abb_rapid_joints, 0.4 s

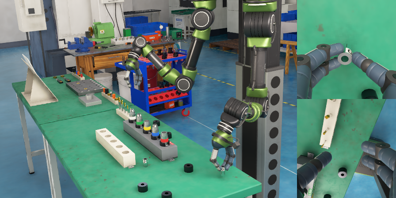R joints 41 11 127 38 -112 141, 424 -437 204, 0 0 -100, -93 -36 0, 42, tips 0 -30 145, 12 29 147, -12 29 147. L joints 35 -2 114 20 -77 150, 446 434 52, 0 0 -100, 100 6 0, 11, tips 0 15 145, 12 -12 147, -12 -14 146. Torso joints 666. Base. Camera 1300 1588 781, -41 -86 -29, -89 45 -6
T_ROB_R: MoveAbsJ [41.2,11.3,127.1,37.8,-111.9,140.6], vmax, fine, tool0;
T_ROB_R: g_MoveTo 42.2;
T_ROB_R: Set_thumb [0.0,-30.2,145.5];
T_ROB_R: Set_index [11.5,28.9,146.6];
T_ROB_R: Set_middle [-11.5,29.3,147.0];
T_ROB_L: MoveAbsJ [35.3,-1.5,113.8,20.2,-77.3,149.9], vmax, fine, tool0;
T_ROB_L: g_MoveTo 10.9;
T_ROB_L: Set_thumb [0.0,14.9,144.6];
T_ROB_L: Set_index [11.5,-12.4,146.6];
T_ROB_L: Set_middle [-11.5,-13.9,146.5];
Set_torso [665.6];
Set_base [0.0,0.0,0.0];

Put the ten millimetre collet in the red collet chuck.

T_ROB_R: g_MoveTo 42.6;
T_ROB_R: Set_thumb [0.0,-30.2,145.4];
T_ROB_R: Set_index [11.5,29.5,146.6];
T_ROB_R: Set_middle [-11.5,29.4,146.9];
T_ROB_L: MoveAbsJ [21.5,-0.8,121.3,18.8,-84.5,154.2], vmax, fine, tool0;
T_ROB_L: g_MoveTo 0.0;
T_ROB_L: Set_thumb [0.0,10.1,143.0];
T_ROB_L: Set_index [11.5,-8.9,145.1];
T_ROB_L: Set_middle [-11.5,-9.0,144.6];
